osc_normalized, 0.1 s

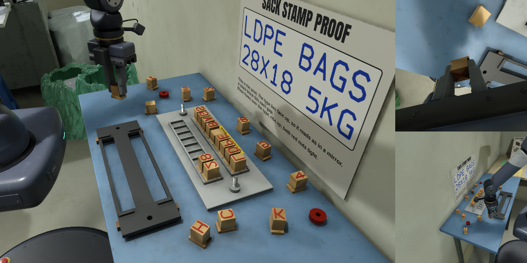R 311 179 90, -2 -7 -100, 78 -63 3, 25. Camera 387 -552 460, 15 80 -59, 98 -18 -1

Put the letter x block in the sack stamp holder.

[0.094, -0.126, 0.003, -0.018, -0.004, 0.128, 0.75]
